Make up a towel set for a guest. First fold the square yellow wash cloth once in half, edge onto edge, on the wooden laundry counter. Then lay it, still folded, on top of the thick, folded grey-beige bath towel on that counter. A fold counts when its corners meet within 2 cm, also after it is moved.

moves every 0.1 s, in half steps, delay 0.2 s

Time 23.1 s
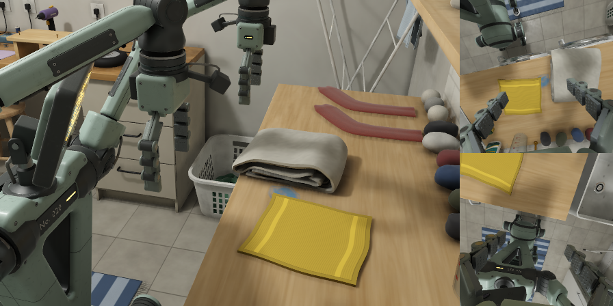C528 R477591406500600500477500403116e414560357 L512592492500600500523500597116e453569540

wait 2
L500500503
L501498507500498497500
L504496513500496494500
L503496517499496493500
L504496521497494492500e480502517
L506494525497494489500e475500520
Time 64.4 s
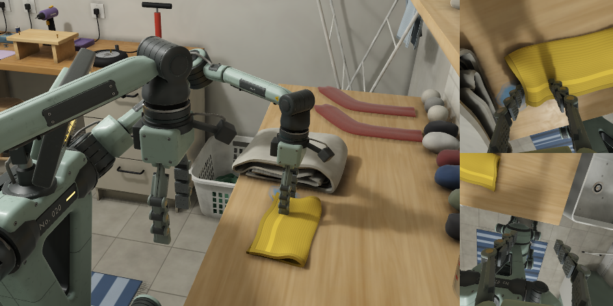C528 R479605394501600500477500403080e413566346 L536652475499600497467497406056e480594541

L497510489
L497512492501500501490
L496512490501500501490
L497512489501500501490
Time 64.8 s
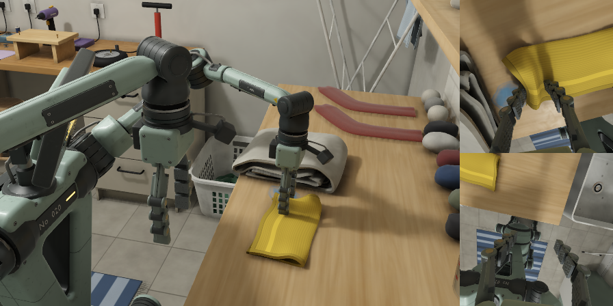C528 R479605394501600500477500403080e413566346 L535652473499600497467497406046e480594539

L497510489
L497512492501500501490
L499512496500500500490
L499512499499500501490
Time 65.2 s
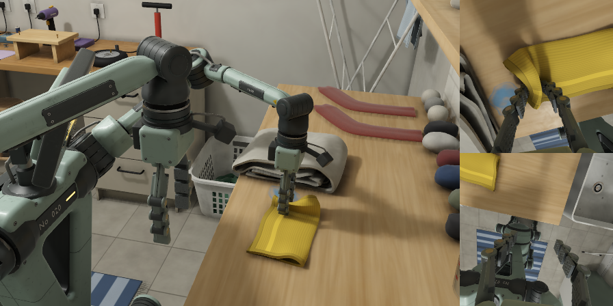C528 R479605394501600500477500403080e413566346 L534652471499600498467498406037e481593538

L499512499499500501490
L499512499500502503490
L500512500500502503490
L500512500501500501490
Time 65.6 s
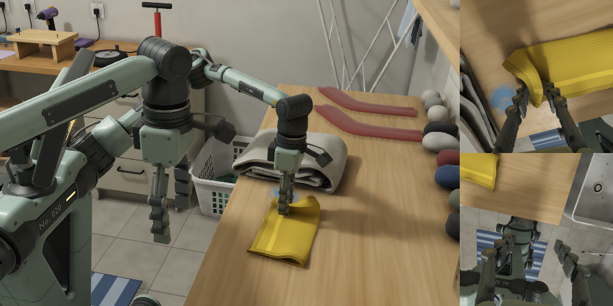C528 R479605394501600500477500403080e413566346 L534652470500600498467498405029e481593538

L500512500501500501490
L499512499501500501490
L499514499500500500490
L500514500500500500490
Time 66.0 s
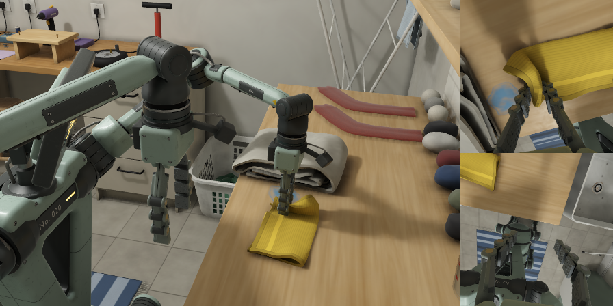C528 R479605394501600500477500403080e413566346 L534652470499600498467498406022e481593538

L500514500501500501490
L500514497501500501491
L500516497500500503492
L500516497500502503492
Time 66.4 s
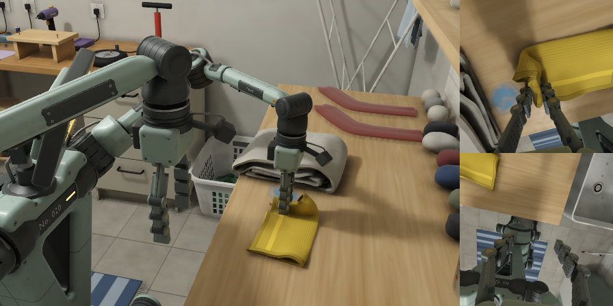C528 R479605394501600500477500403080e413566346 L534652471500600498467498406017e481593538

L500514497501502501492
L500512497
hold
hold
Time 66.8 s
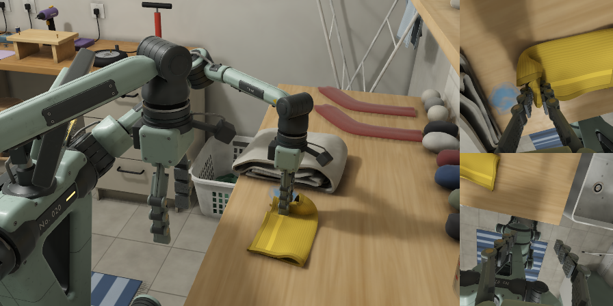C528 R479605394501600500477500403080e413566346 L534652471499600498467498406015e481593538

hold
L503478511503500500500
L503456523507500499500
L499444530516496496500
L494438537523494491500
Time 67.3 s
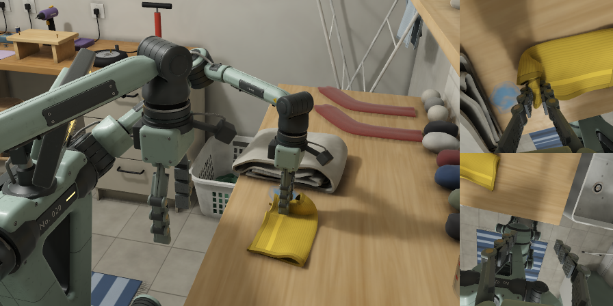C528 R479605394501600500477500403080e413567346 L534651471499600498467498406015e481592538

L490438544528494491500
L490442550530494493500
L497454554528494491500e479468490
L504468558525496491500e482476496
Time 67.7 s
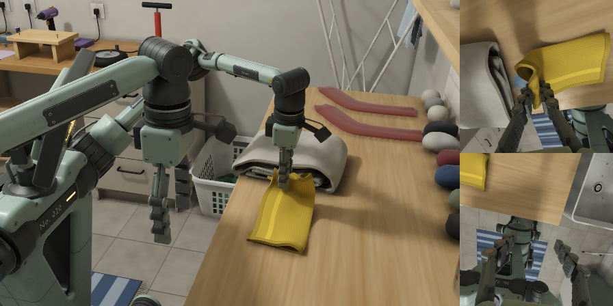C528 R480605394501600500477500403080e413566346 L533637480504599515471515406014e477586536

L513480564523498494500e487490504
L517490568521500496495e490498510
L518494566521500496495
L518496564520500494495
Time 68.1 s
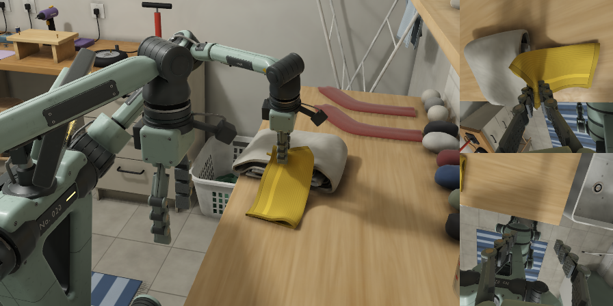C528 R480605394501600500477500403080e413566346 L534629493509594533476535409011e473581536

L516500561520500494500
L514504559518500496500
L516506558518500496500
L516506555518500496500
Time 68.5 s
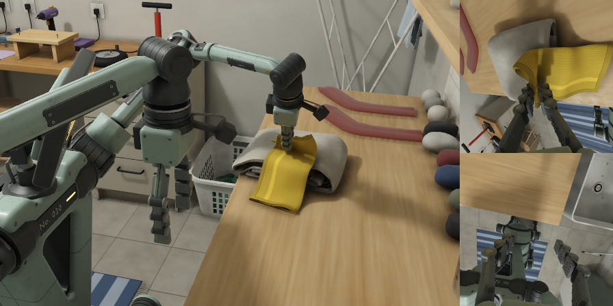C528 R480605394501600500477500403080e413567346 L538628507512587547477548416010e471582539

L516508555517500494500
L516508555517500494500e492502511
L514506557518500496500
L514506554518500496500
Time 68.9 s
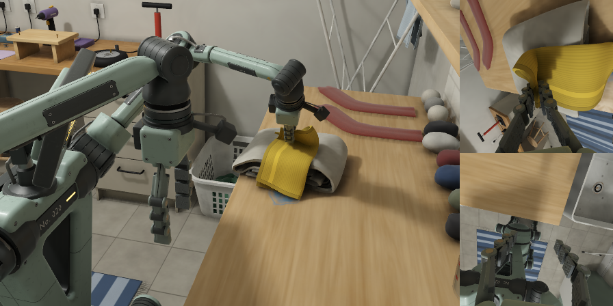C528 R480605394501600500477500403080e413567346 L541629519515580558479560422010e470584542

L511508542514500497500
L509506528508500497500
L506502514506500497500
hold
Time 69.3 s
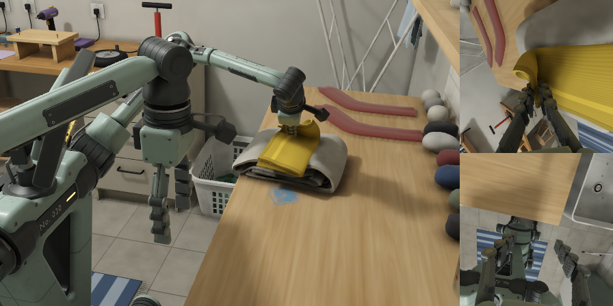C528 R480605394501600500477500403080e413567346 L544630531517573567481569430010e469585545

hold
hold
hold
hold
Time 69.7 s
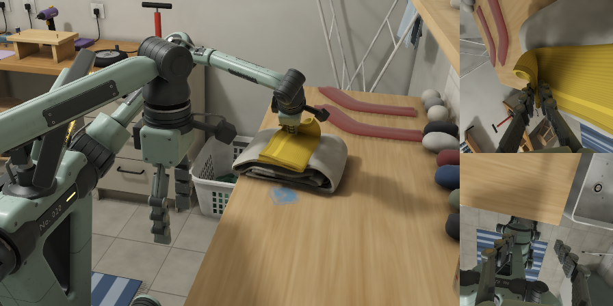C528 R480605394501600500477500403080e413567346 L545630532518571568481571432010e468585545

L504504510
L508506520500500500530
L509502523
L507494518e499510513
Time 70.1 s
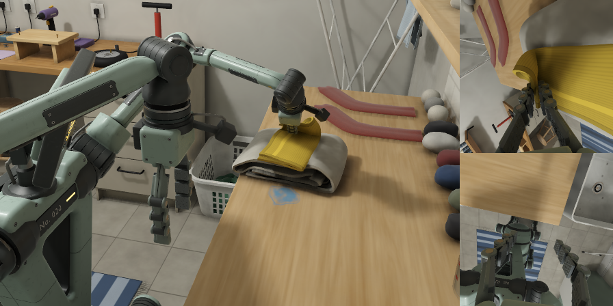C528 R480605394501600500477500403080e413567346 L545630534518571568481571432010e468585546

L504488516e501512513
L503486514501500499540e500510511
L504486516501500499540
L504486516500500500540
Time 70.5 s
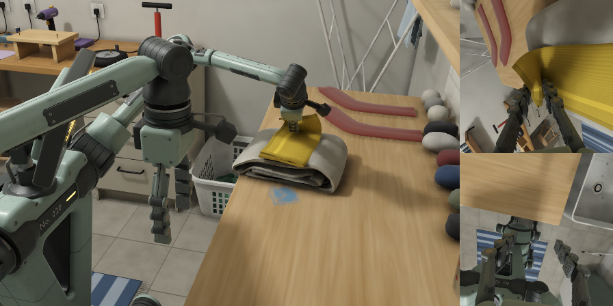C528 R480605394501600500477500403080e413566346 L546629537518571568481571432025e468587548

L504488516500500500529
L506488514
L503490508
L500488500
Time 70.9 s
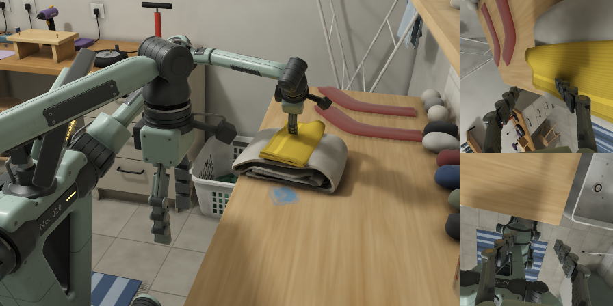C528 R480605394501600500477500403080e413566346 L547626541518571568482571432079e468588549

L496478487
L491466475
L486456472
L482450473
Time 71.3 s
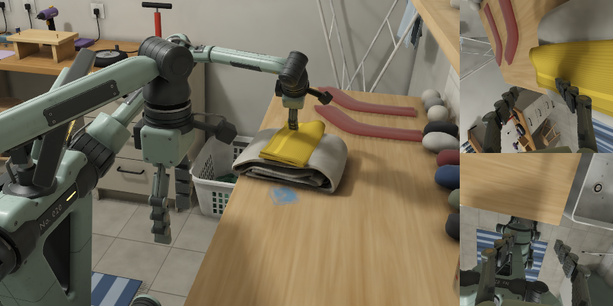C528 R480605394501600500477500403080e413566346 L547622540518571569482571432080e467587549

L482458482
L484472490
hold
L499496499
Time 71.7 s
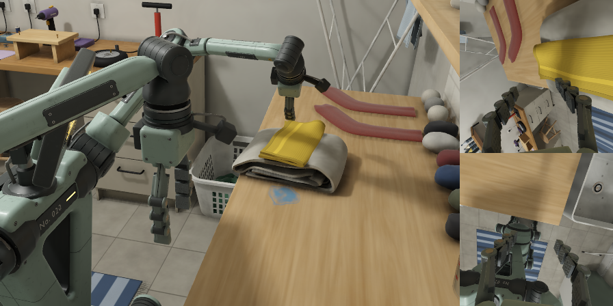C528 R480605394501600500477500403080e413566346 L544613535518570569482571432080e466583545

L500500500
hold
L501504501496500501460
L507512510479504507460
L514522520459506513460
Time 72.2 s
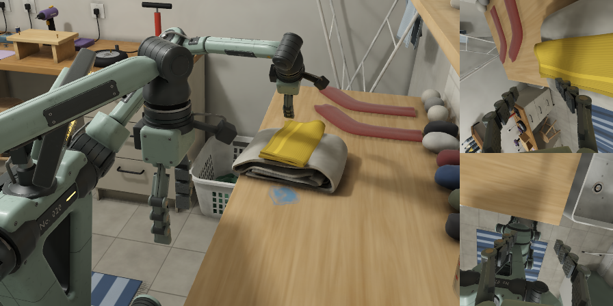C528 R480605394501600500477500403080e413566346 L543611535518570569482571432080e466582545

L517528525451506516500
L517530523451508516460
L517528520453508516460
L517526523455506514460e513524507
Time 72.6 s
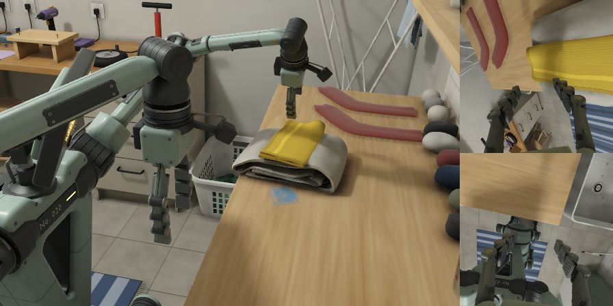C528 R480605394501600500477500403080e413566346 L545615538513587547474549417065e466587550

L516528521456506513463e516522504
L514530517462506513500
L513534513476504507500
L510538510489502503500
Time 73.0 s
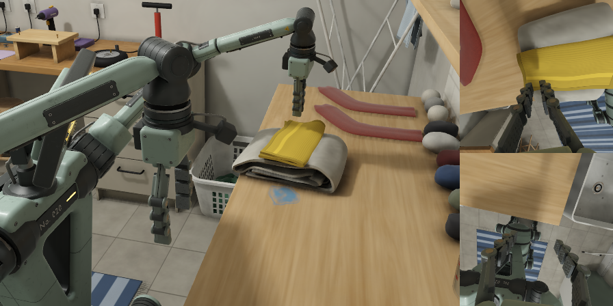C528 R480605394501600500477500403080e413567346 L549621543504599512465513407009e469593552

L506534506
L503530503
L500522500
L496516499
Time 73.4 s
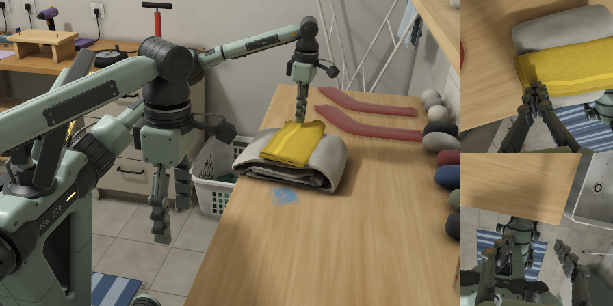C528 R480605394501600500477500403080e413567346 L551629545500600499463499407000e472598553

L490508499
L487502499
L487502499
L490502499
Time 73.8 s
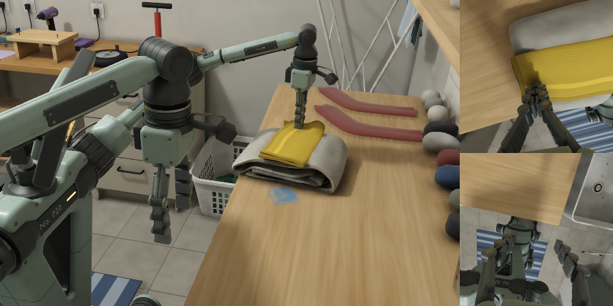C528 R480605394501600500477500403080e413567346 L550633545500600500463500407000e470600556

L494500500
hold
hold
L500498500
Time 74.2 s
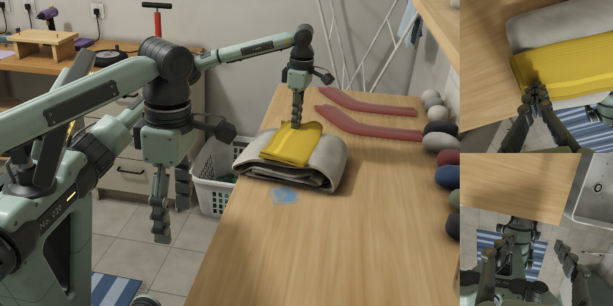C528 R480605394501600500477500403080e413567346 L548633545500600500463500407000e469600558

L497498500
L492498500
L489498500
L486500500
L484502499
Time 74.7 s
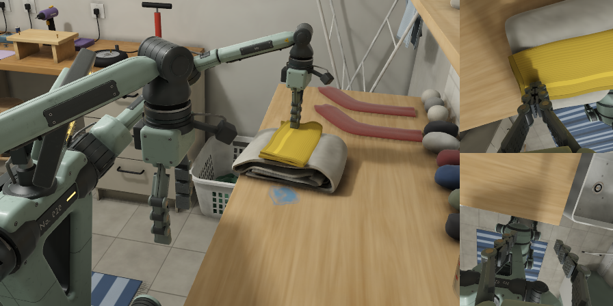C528 R480605394501600500477500403080e413567346 L547633545500600500463500407000e468600558

L490500499
hold
hold
hold
